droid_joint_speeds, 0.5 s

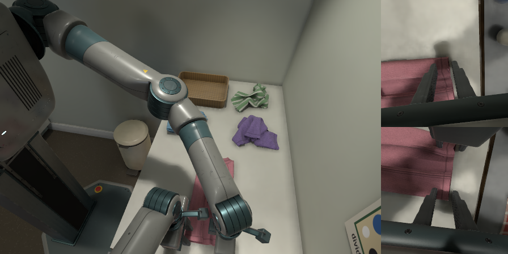R joints 67 31 -96 106 -125 73 -100, 574 -103 30, 19 7 -98, 1 -100 -7, 32. L joints 72 -9 -96 44 78 -78 -124, 681 -100 31, 0 5 -100, 1 -100 -5, 32. Torso joints 779. Base. Camera 633 -305 772, -14 66 -74, 98 20 -1

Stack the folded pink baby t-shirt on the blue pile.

[-0.02, -0.01, -0.01, -0.05, -0.02, -0.03, -0.02, 0.75, -0.03, -0.03, 0.00, -0.08, -0.01, 0.03, -0.05, 0.75, 0.000, 0.000, 0.000, 0.000]
